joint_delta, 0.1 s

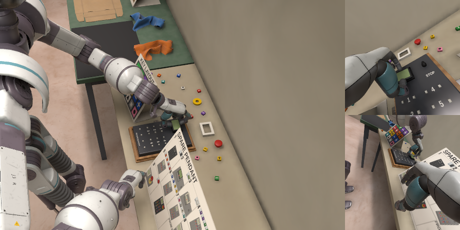R joints 31 90 -74 133 49 -16 3, 309 -293 877, 4 5 -100, 58 81 6, 70, tips 21 13 153, 30 103 155, 6 104 155. L joints 35 32 -60 112 6 -80 65, 567 43 830, 3 0 -100, -100 -4 -3, 19, tips 24 -30 134, 26 -84 136, 8 -55 79. Torso joints 569. Base. Camera 275 -1005 2094, 17 65 -74, 97 -24 1

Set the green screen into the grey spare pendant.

R500499500499503499497500t500500500i500500500m500500500 L500499500495500503499485t501490496i501511496m500500501 B500500500
